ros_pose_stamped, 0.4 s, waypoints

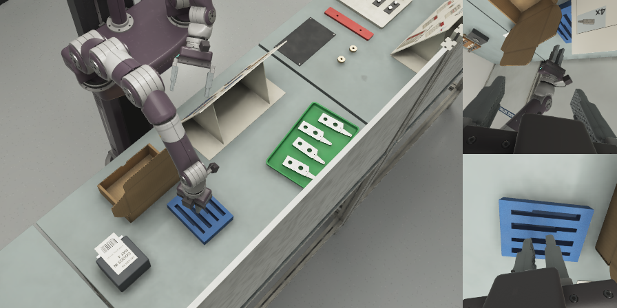R 542 -229 124, 1 0 -100, -96 -27 -1, 18. L 330 -44 349, 43 -66 -61, 74 64 -18, 94. Base. Camera 1023 -636 1578, -32 37 -87, 71 70 4
right_pose: {position: {x: 0.5415, y: -0.2287, z: 0.1236}, orientation: {x: -0.797, y: 0.604, z: -0.003, w: 0.002}}
right_gripper: {position: 0.0180}
left_pose: {position: {x: 0.3300, y: -0.0440, z: 0.3490}, orientation: {x: 0.337, y: 0.832, z: -0.253, w: 0.362}}
left_gripper: {position: 0.0940}
base: {forward: 0.0000, left: 0.0000, turn_left: 0.000}

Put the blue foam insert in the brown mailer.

right_pose: {position: {x: 0.5420, y: -0.2284, z: 0.1234}, orientation: {x: -0.976, y: 0.216, z: 0.000, w: 0.003}}
left_pose: {position: {x: 0.3307, y: -0.0441, z: 0.3488}, orientation: {x: 0.337, y: 0.832, z: -0.253, w: 0.361}}
base: {forward: 0.0001, left: -0.0001, turn_left: 0.000}
